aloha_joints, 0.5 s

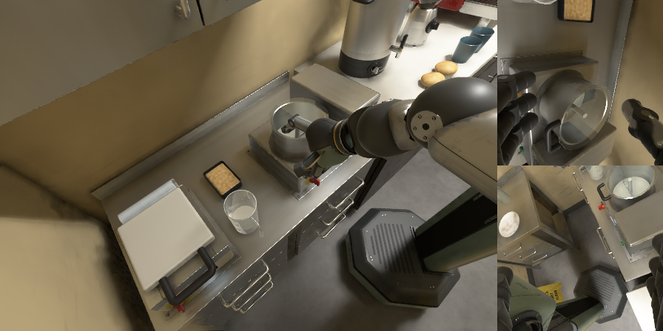R joints 39 95 54 144 -84 68 -113, 234 -237 616, 44 52 -73, 44 -84 -32, 126, tips 0 -75 145, 23 74 147, 0 74 147, -23 74 147. L joints 98 49 -91 110 -52 -5 -75, 625 100 361, 47 -47 -75, 53 -53 67, 81, tips 0 50 145, 23 -49 147, 0 -49 147, -23 -49 147. Torso joints 912. Camera 645 444 781, 17 -56 -81, -98 -12 -13
[1.705, 0.864, -1.592, 1.920, -0.915, -0.092, -1.301, 0.64, 0.000, 0.050, 0.145, 0.023, -0.049, 0.147, 0.000, -0.049, 0.147, -0.023, -0.049, 0.147, 0.688, 1.653, 0.943, 2.506, -1.460, 1.185, -1.973, 1.00, 0.000, -0.075, 0.145, 0.023, 0.074, 0.147, 0.000, 0.074, 0.147, -0.023, 0.074, 0.147, 0.912]

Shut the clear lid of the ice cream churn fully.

[1.718, 0.880, -1.583, 1.903, -0.930, -0.060, -1.318, 0.87, 0.000, 0.065, 0.145, 0.023, -0.063, 0.147, 0.000, -0.063, 0.147, -0.023, -0.063, 0.147, 0.687, 1.653, 0.943, 2.506, -1.460, 1.185, -1.973, 1.00, 0.000, -0.075, 0.145, 0.023, 0.074, 0.147, 0.000, 0.074, 0.147, -0.023, 0.074, 0.147, 0.912]
